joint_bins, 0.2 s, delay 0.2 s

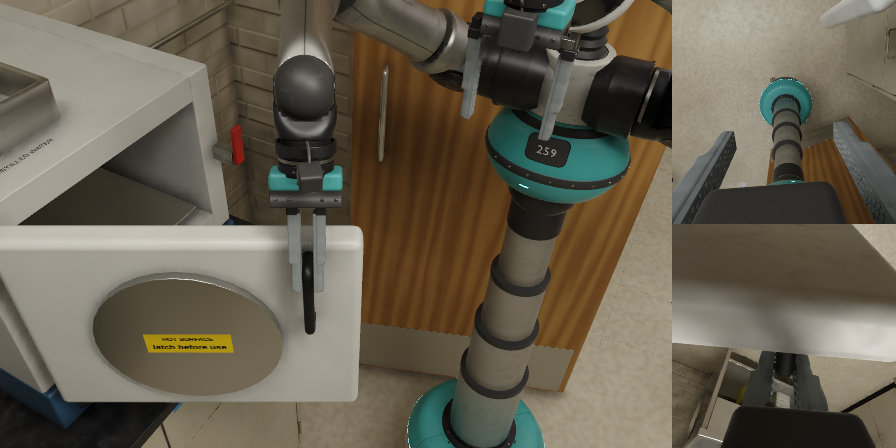R joints -46 145 48 80 -54 63 1, 533 -171 1361, 32 18 -93, -50 87 0, 14. L joints 135 8 -87 64 129 -115 67, 339 -20 1531, 0 0 -100, 0 -100 0, 80. Torso joints 480. Camera 968 117 1917, -65 -37 -67, -49 87 0

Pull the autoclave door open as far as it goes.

118 129 141 123 112 124 143 35 128 128 128 128 128 128 128 255 128
